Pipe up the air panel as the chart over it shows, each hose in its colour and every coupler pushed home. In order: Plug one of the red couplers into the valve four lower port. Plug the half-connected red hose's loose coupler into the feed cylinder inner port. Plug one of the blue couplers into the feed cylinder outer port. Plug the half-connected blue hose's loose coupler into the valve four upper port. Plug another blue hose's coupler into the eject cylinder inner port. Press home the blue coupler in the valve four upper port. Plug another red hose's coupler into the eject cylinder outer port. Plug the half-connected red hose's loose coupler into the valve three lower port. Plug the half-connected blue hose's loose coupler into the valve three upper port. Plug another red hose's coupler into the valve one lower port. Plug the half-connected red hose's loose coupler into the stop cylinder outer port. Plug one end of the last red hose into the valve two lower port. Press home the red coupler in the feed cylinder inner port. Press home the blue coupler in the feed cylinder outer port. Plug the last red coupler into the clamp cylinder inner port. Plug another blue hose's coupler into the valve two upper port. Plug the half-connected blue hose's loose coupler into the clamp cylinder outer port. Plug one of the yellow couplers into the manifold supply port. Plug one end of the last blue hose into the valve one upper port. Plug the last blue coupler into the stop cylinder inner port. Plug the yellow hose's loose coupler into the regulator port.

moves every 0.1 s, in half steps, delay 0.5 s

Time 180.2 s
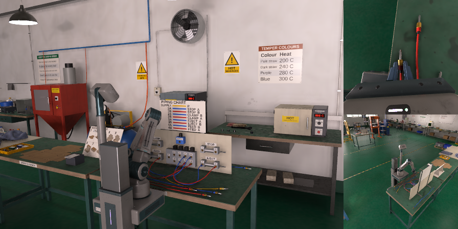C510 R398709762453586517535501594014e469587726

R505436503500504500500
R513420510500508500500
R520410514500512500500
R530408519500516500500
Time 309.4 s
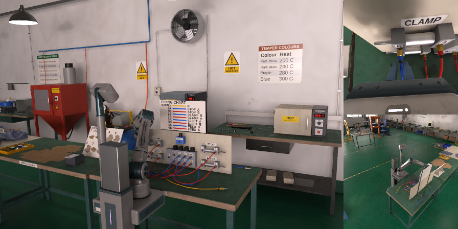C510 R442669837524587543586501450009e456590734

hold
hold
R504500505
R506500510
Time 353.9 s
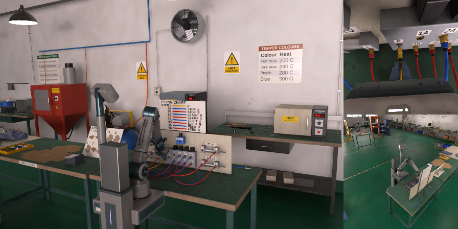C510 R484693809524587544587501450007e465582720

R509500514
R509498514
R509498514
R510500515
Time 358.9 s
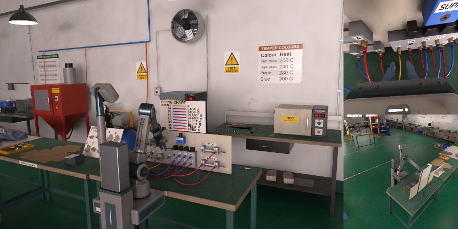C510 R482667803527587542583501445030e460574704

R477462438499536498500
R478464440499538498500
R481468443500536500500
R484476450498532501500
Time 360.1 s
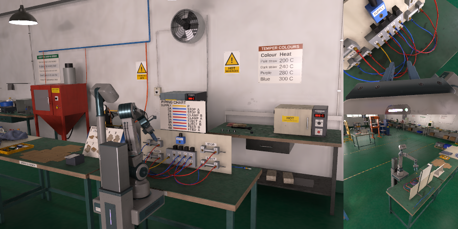C510 R468640770546586519536502407037e432570674

hold
E495501
E479501
E455502
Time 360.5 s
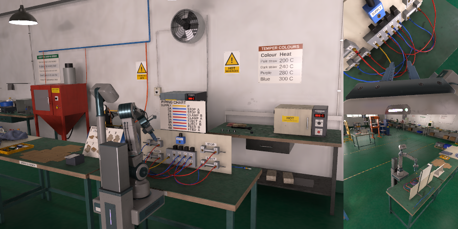C510 R468640769546587518534501406034e432570674

E426504
E397506
E372507
E351508
E336508
E327509
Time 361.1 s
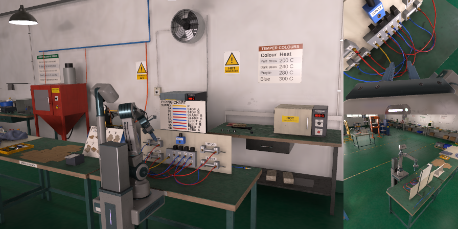C510 R468640769546587518534501406034e432570674

E324509
E327509
E337509
E352508
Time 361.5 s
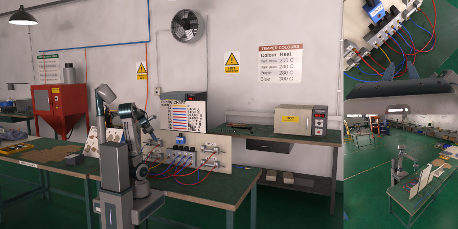C510 R468640769546587518534501406034e432570674

E374507
E399505
E429503
E458502
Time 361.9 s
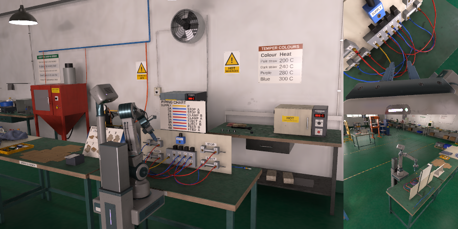C510 R468640769546587518534501406034e432570674

hold
hold
hold
hold
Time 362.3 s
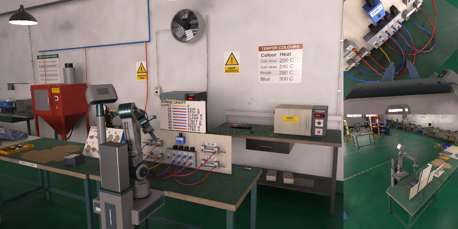C510 R468640769546587518534501406034e432570674

hold
hold
E502500
E510499
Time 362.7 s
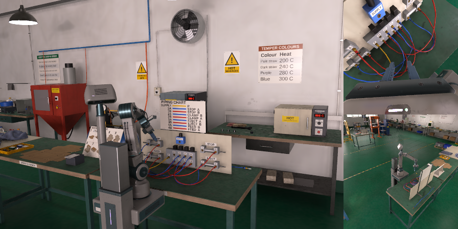C510 R468640769546587518534501406034e432570674

E525499
E545497
E568496
E590495
E611494
E629493
E646492
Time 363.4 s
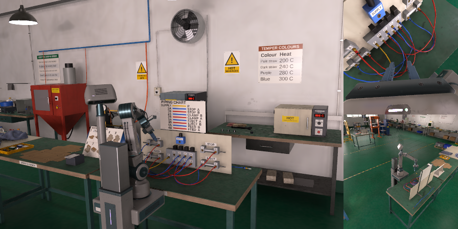C510 R468640769546587518534501406034e432570674

E661492
E673491
E682491
E689490
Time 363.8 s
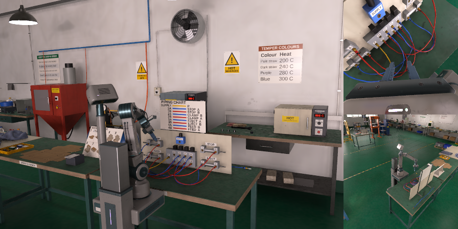C510 R468640769546587518534501406034e432570674

E692490
E692490
E689490
E684490
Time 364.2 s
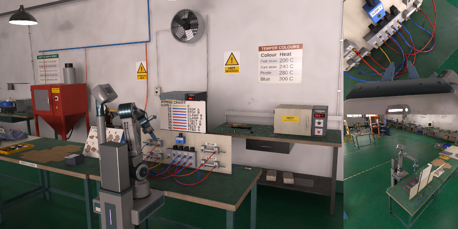C510 R468640769546587518534501406034e432570674

E675490
E663491
E649492
E632493
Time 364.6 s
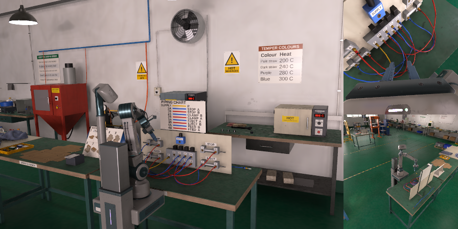C510 R468640769546587518534501406034e432570674

E614494
E593495
E571496
E548497
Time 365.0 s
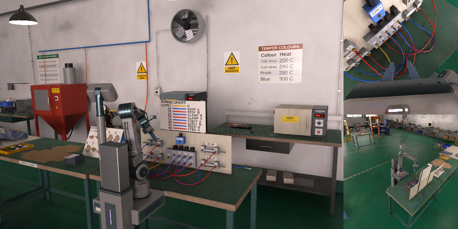C510 R468640769546587518534501406034e432570674

hold
hold
hold
hold
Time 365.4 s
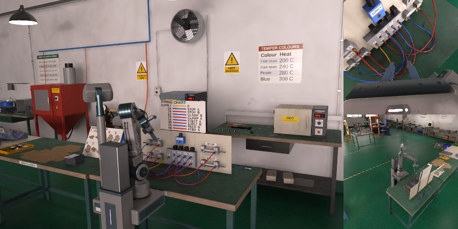C510 R468640769546587518534501406034e432570674

hold
hold
hold
B498500497
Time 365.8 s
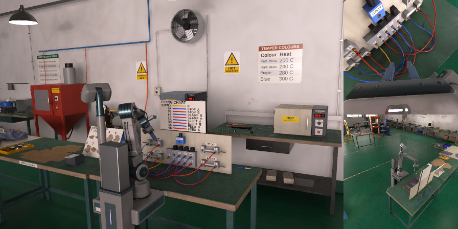C510 R468640769546587518534501406034e432570674

B490500488
B476500474
R500498496501500498500 B462501462
B451501454
B443502444
B438503436
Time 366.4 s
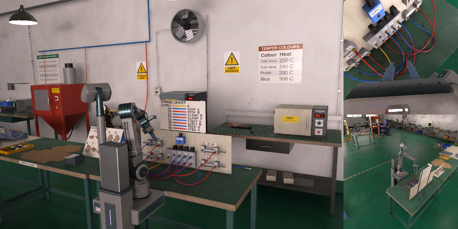C510 R469640769546587518534501406034e432570674

R501500498 B436503432
B438503434
B444502439
B453502448
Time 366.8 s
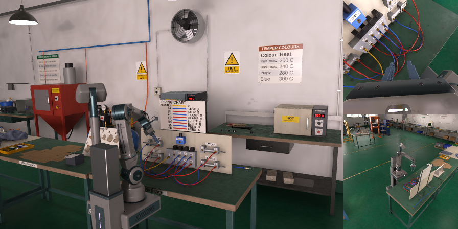C510 R473640749549587511521501402034e425570662

R502500502 B464501461
B477500475
B491500490
R500502504 B500500493
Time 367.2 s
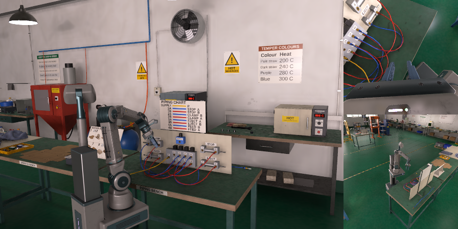C510 R473640719550587502501501400034e410570643

B504500486
B505499474
R502500498 B506499463
B507499454
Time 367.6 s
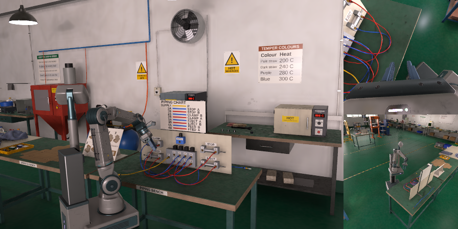C510 R471639703550587497491501400034e398570633

B509499448
B510499442
B511499436
B512499429
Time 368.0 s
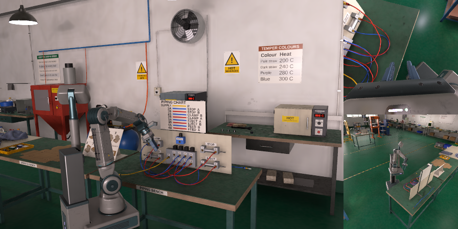C510 R475640702550587495487501401034e399570633

R502498498 B513499423
B514498419
B514498416
B515498415
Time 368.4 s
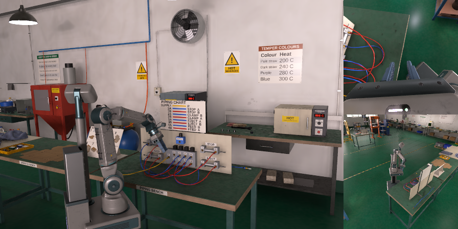C510 R490640691548587487472501404034e404570635

B515498414
B515498414
B515498415
B514498418
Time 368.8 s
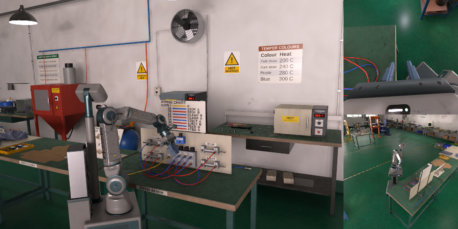C510 R508640671544587477452501412034e411570636

B514498421
B513498425
B512498431
B511499437
